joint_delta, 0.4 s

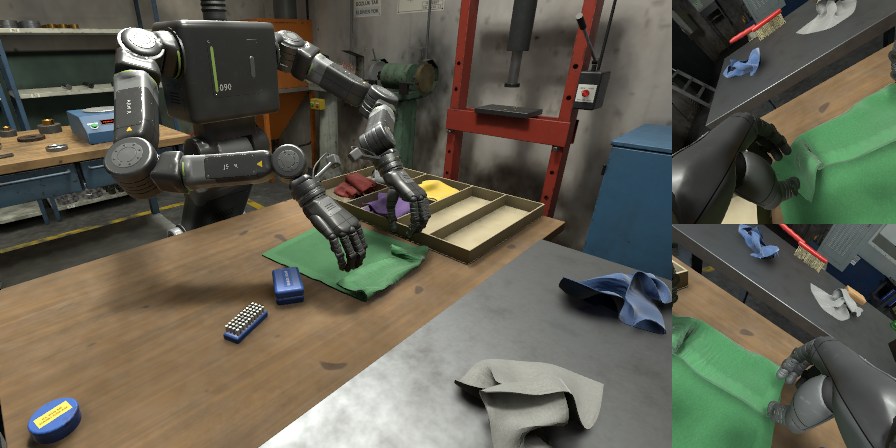R joints 47 27 -60 86 24 -61 57, 570 -100 871, 7 14 -99, 100 0 7, 30, tips 15 24 124, 21 69 125, 4 70 125, -12 70 122, -28 72 109. L joints 58 29 -78 86 28 -56 70, 570 90 871, 7 -14 -99, -100 0 -7, 29, tips 15 -25 124, 21 -69 125, 4 -69 125, -13 -70 122, -28 -72 109. Torso joints 370. Base. Camera 1051 -616 1272, -64 64 -42, 71 70 -2

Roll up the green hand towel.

R498499499487511521485500t500500500i500500500m500500500r500500500l500500500 L491486504489478483528501t500499500i500500500m500500500r500500500l500500500
